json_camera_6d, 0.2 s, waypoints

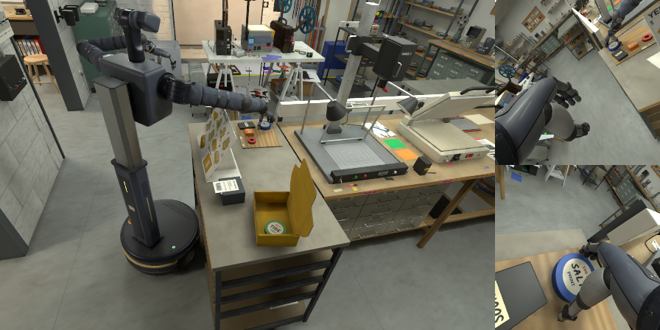R 114 -280 1899, -8 77 63, 59 -48 66, 96, tips 15 -18 120, 21 111 121, 4 112 123, -12 113 119, -28 110 98. L -499 -602 1720, 9 73 67, -94 28 -19, 44, tips 15 -17 124, 21 -76 125, 4 -76 125, -13 -76 121, -28 -79 110. Base. Camera 1860, 8 -77 -63
{"right": {"position": [0.114, -0.280, 1.899], "rotation": [-0.806, -0.423, 0.414, 0.586, -0.475, 0.656], "gripper": 0.096, "thumb": [0.015, -0.018, 0.120], "index": [0.021, 0.111, 0.121], "middle": [0.004, 0.112, 0.123], "ring": [-0.012, 0.113, 0.119], "little": [-0.028, 0.110, 0.098]}, "left": {"position": [-0.499, -0.602, 1.720], "rotation": [0.327, 0.618, -0.715, -0.941, 0.282, -0.186], "gripper": 0.044, "thumb": [0.015, -0.017, 0.124], "index": [0.021, -0.076, 0.125], "middle": [0.004, -0.076, 0.125], "ring": [-0.013, -0.076, 0.121], "little": [-0.028, -0.079, 0.110]}, "base": [0.000, 0.000, 0.000]}

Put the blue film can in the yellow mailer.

{"right": {"position": [0.114, -0.278, 1.901], "rotation": [-0.797, -0.429, 0.425, 0.599, -0.475, 0.645], "gripper": 0.096, "thumb": [0.015, -0.017, 0.120], "index": [0.021, 0.110, 0.122], "middle": [0.004, 0.111, 0.122], "ring": [-0.013, 0.112, 0.119], "little": [-0.028, 0.108, 0.100]}, "left": {"position": [-0.498, -0.601, 1.719], "rotation": [0.321, 0.620, -0.716, -0.943, 0.278, -0.183], "gripper": 0.043, "thumb": [0.015, -0.017, 0.124], "index": [0.020, -0.076, 0.125], "middle": [0.004, -0.077, 0.125], "ring": [-0.013, -0.076, 0.121], "little": [-0.028, -0.079, 0.109]}, "base": [0.000, 0.000, 0.000]}
